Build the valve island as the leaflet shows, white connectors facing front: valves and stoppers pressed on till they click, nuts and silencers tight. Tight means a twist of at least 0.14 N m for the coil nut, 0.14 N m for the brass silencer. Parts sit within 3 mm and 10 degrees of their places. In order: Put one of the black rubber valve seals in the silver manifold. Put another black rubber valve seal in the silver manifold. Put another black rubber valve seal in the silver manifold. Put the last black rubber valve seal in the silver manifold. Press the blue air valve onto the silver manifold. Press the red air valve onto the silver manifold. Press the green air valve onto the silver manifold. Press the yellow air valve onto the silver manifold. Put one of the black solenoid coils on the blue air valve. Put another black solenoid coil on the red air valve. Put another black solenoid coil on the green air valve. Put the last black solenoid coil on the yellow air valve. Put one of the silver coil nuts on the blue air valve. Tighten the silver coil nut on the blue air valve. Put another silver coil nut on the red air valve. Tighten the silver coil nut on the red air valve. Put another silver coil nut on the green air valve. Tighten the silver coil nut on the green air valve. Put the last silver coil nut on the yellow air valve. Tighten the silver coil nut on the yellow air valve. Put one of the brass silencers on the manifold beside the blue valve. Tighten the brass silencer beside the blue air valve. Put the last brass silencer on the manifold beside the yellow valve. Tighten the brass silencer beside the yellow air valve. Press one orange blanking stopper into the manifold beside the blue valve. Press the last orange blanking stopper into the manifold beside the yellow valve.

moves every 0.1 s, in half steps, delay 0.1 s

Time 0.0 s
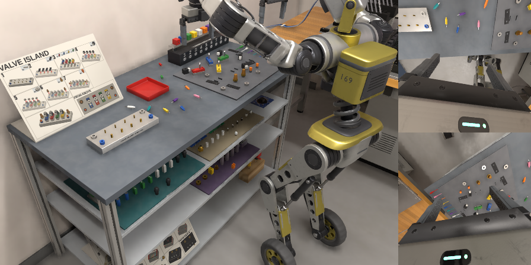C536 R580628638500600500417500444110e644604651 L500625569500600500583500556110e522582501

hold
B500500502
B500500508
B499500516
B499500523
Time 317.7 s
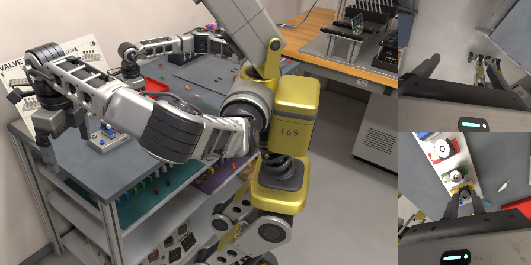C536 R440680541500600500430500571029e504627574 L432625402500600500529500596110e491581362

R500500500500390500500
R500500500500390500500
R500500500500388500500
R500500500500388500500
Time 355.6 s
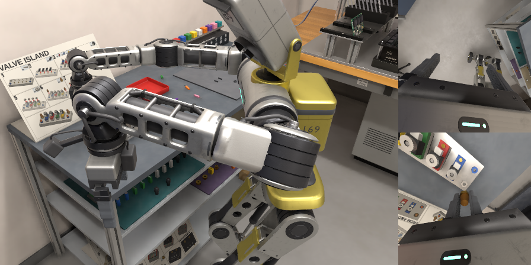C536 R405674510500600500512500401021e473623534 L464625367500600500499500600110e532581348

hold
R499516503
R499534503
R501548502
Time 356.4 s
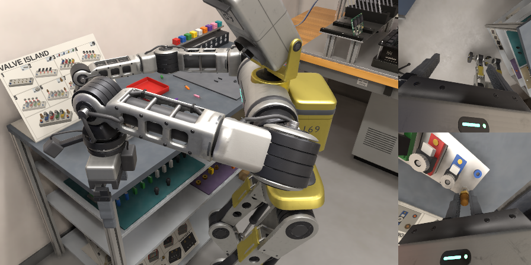C536 R406687510500600500512500401021e474629535 L464625367500600500499500600110e532581348

R500520500500508500500
R500508500500550500500
R500502500500592500500
R500502500500612500500
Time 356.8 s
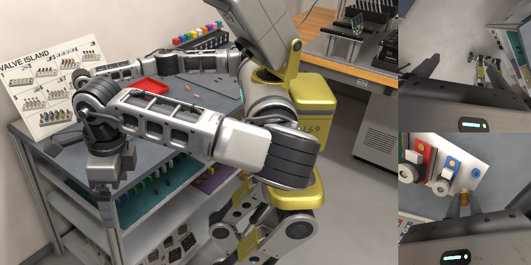C536 R406691510500600500486500401021e474631534 L464625367500600500499500600110e532581348

R500502500500616500500
R500502500500616500500
R501502502500616500500
R501502502498616501500
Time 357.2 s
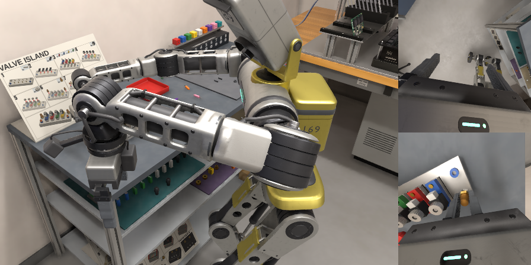C536 R405691510500600500415500448021e474632533 L464625367500600500499500600110e532581348

R501502502500616500500
R501502502500616500500
R501502502500616500500
R501502502500616500500
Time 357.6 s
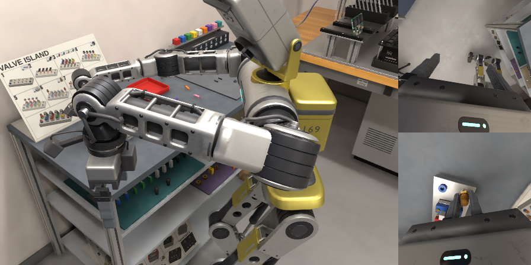C536 R405691510500600500405500533021e474632534 L464625367500600500499500600110e532581348

R501502502500616500500
R501502502500616500500
R501500502500616500500
R501500502500616500500
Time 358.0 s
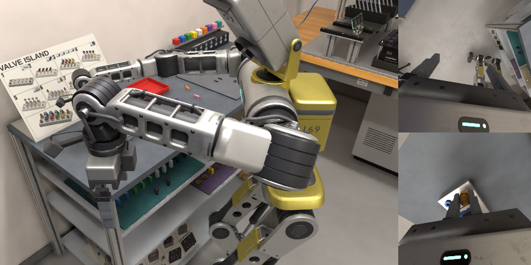C536 R406691510500600500465500594021e474632534 L464625367500600500499500600110e532581348

R500500500500616500500
R500500500500616500500
R500500500500616500500
R500500500500614500500
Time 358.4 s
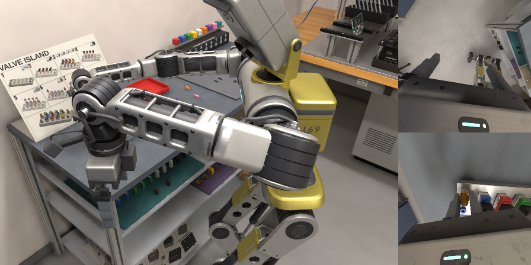C536 R406691510500600500551500586021e474633533 L464625367500600500499500600110e532581348

R500500500500614500500
R500500500500616500500
R500500500500616500500
R500500500500616500500
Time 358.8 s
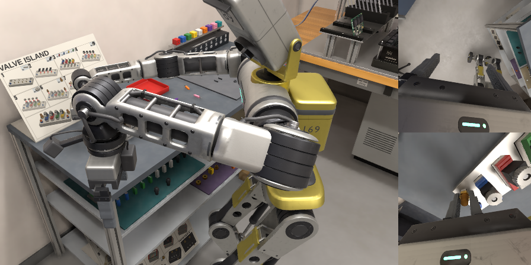C536 R406691510500600500600500505021e474633533 L464625367500600500499500600110e532581348

R500500500500616500500
R500500500500616500500
R500500500500608500500
R500500500500566500500
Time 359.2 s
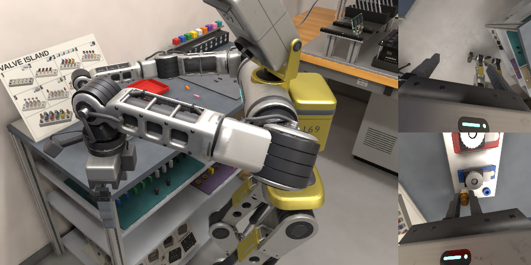C536 R406691510500600500575500434021e474634533 L464625367500600500499500600110e532581348

R500500500501522502500
hold
R500500500500500500500
hold
hold
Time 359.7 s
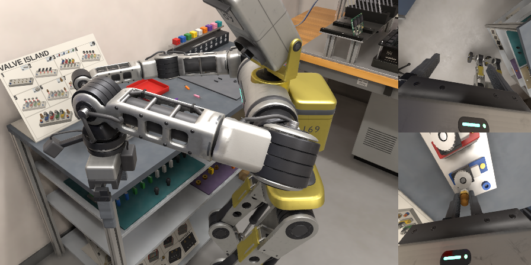C536 R406691510500600500561500421021e474634533 L464625367500600500499500600110e532581348

R500500500500500500515
R500500500500500500510
hold
hold
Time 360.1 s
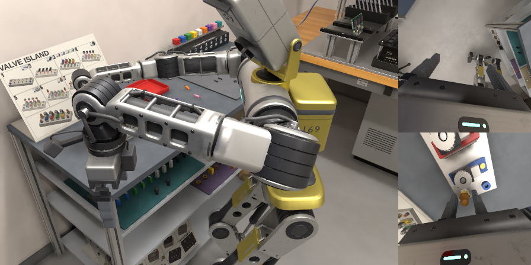C536 R406691510500600500561500421031e474634533 L464625367500600500499500600110e532581348

R500500500500492500500
R500500500500452500500
R500500500500408500500
R499500503500390500500
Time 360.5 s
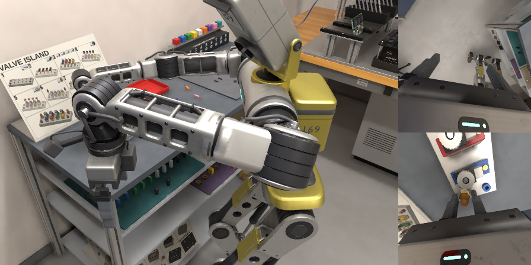C536 R406691510500600500579500439031e474634533 L464625367500600500499500600110e532581348

R498500501500386500500
R500498500500386500500
R502498499500386500500
R500500500500386500500
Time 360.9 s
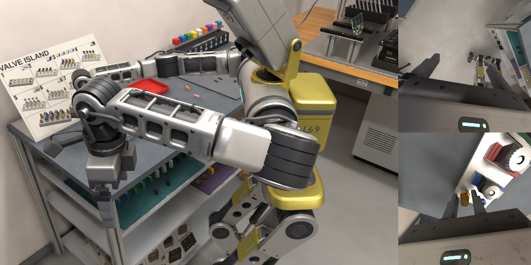C536 R406691510500600500599500510031e474633533 L464625367500600500499500600110e532581348

R500500500500386500500
R500500500500386500500
R500500500500386500500
R500500500500386500500
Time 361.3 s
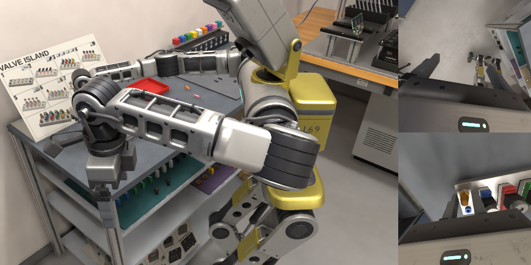C536 R406691510500600500556500583031e474632533 L464625367500600500499500600110e532581348

R500500500500386500500
R500500500500386500500
R498500501500386500500
R498500501500386500500
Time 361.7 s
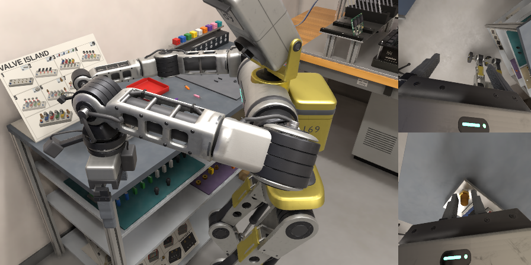C536 R406691510500600500473500596031e474632533 L464625367500600500499500600110e532581348

R500498500500386500500
R500498500500386500500
R500500500500386500500
R500500500500386500500
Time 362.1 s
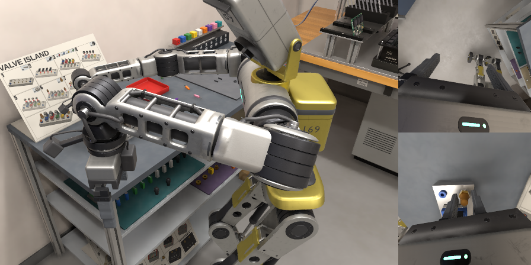C536 R405691510500600500409500541031e474631533 L464625367500600500499500600110e532581348

R500500500500386500500
R500500500500386500500
R500500500500386500500
R502500499500386500500
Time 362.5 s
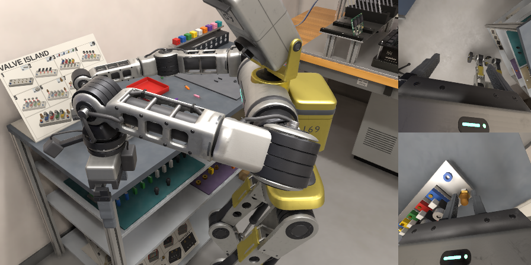C536 R405691510500600500410500456031e474631534 L464625367500600500499500600110e532581348

R502500499500394500500
R500500500500434500500
R500500500500478500485
hold
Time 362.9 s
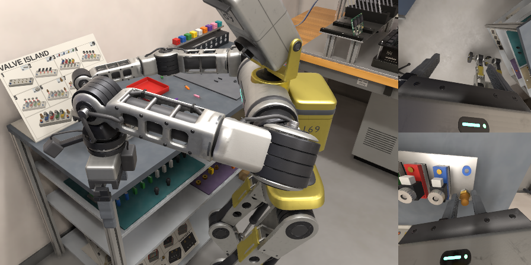C536 R406691510499600500462500408031e474631534 L464625367500600500499500600110e532581348

hold
hold
R500500500502508499500
R500500500500548500494
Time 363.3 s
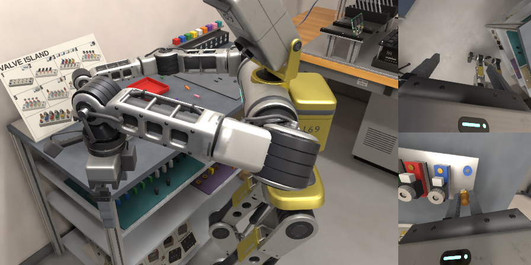C536 R406691510499600500461500408021e474631534 L464625367500600500499500600110e532581348

R500500500500592500500
R501502502500612500500
R501502502500616500500
R501502502500616500500
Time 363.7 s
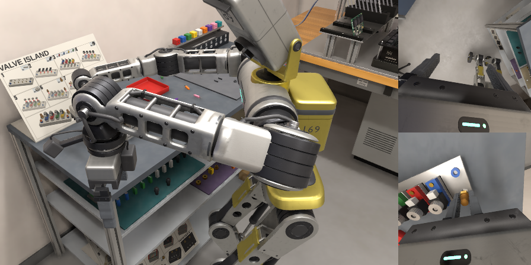C536 R405691510499600500417500444021e474631534 L464625367500600500499500600110e532581348

R501502502498616501500
R501502502500616500500
R501502502500618500500
R501502502500618500500
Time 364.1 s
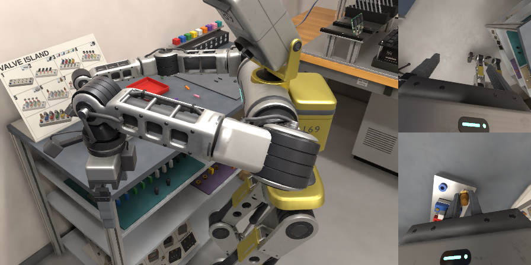C536 R405691510500600500404500528021e474631534 L464625367500600500499500600110e532581348

R501502502500616500500
R501502502500616500500
R501502502500616500500
R501502502500616500500
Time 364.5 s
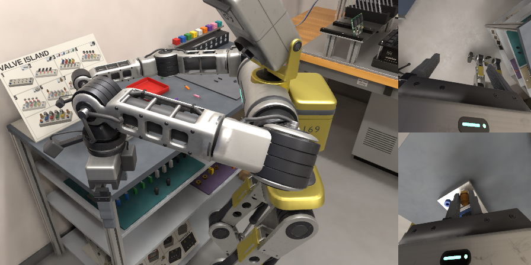C536 R406691510500600500462500592021e474631534 L464625367500600500499500600110e532581348

R501502502500616500500e502510499
R501502502500616500500
R501502502500616500500
R501502502500616500500
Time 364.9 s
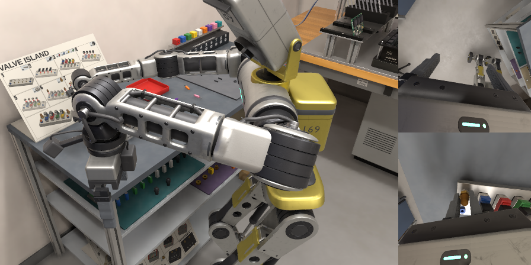C536 R406691510500600500557500582021e474633533 L464625367500600500499500600110e532581348

R500502500500616500500
R500502500500616500500
R500502500500616500500
R501502502501616502500
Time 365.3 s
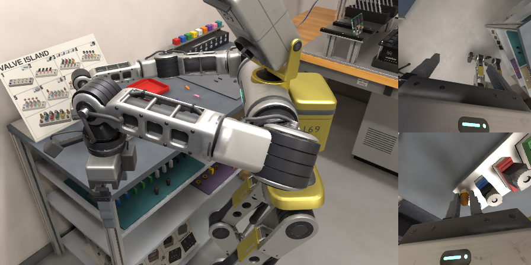C536 R406691510500600500600500508021e474633533 L464625367500600500499500600110e532581348

R501502502501616502500
R500502500500616500500
R500502500500608500500
R500502500500568500500
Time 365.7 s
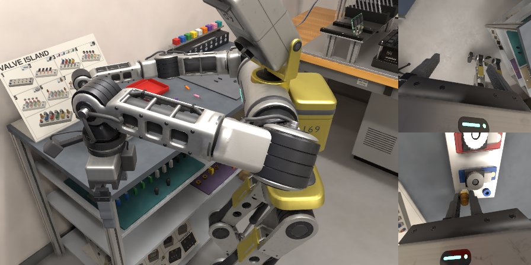C536 R406691510500600500570500428021e474634533 L464625367500600500499500600110e532581348

hold
hold
R501500502500500500500
hold
hold
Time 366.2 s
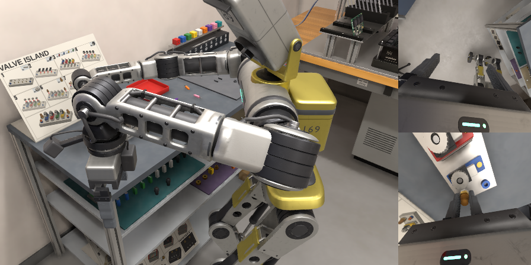C536 R406691510500600500554500416021e474634533 L464625367500600500499500600110e532581348

R500500500500500500515
R500500500500500500510
hold
R500500500
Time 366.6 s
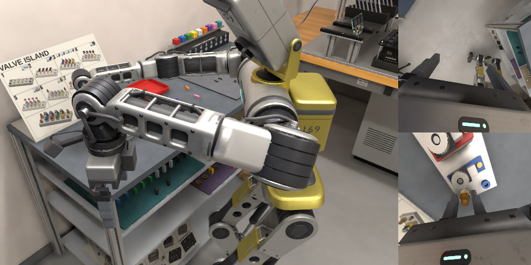C536 R406691510500600500554500416031e474634533 L464625367500600500499500600110e532581348

R500500500500492500500
R500500500500452500500
R500500500500408500500
R500498500500390500500
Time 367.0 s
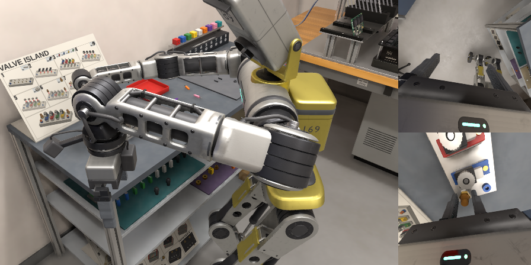C536 R406691510500600500574500432031e474634533 L464625367500600500499500600110e532581348

R500500500500386500500
R500500500500386500500
R500500500500386500500
R500500500500386500500
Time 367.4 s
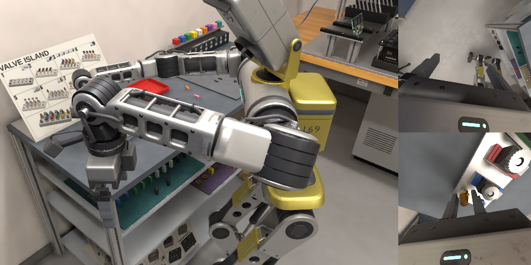C536 R406691510500600500597500523031e474633534 L464625367500600500499500600110e532581348

R500500500500386500500
R498500501500386500500
R498500501500386500500
R499500498500386500500
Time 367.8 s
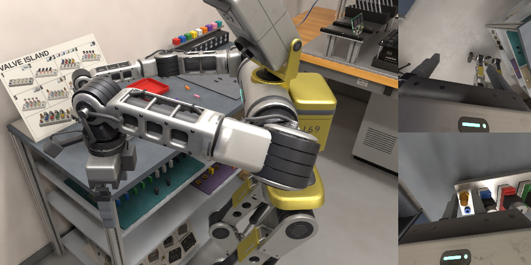C536 R406691511500600500545500589031e474632534 L464625367500600500499500600110e532581348

R499500498500386500500
R500500500500386500500
R500500500500386500500
R500500500500386500500
